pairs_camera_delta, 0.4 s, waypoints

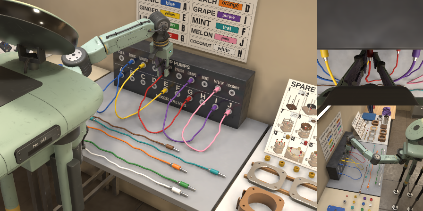R 21 -147 1661, 7 73 68, 85 31 -43, 15. Base. Camera 923, 4 -85 -52

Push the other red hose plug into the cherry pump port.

position x=-2 y=+1 z=-1 rotation rx=+0.4 ry=+0.0 rz=-0.2 grip=+13 | base forward=+0 left=+0 turn_left=+0.0
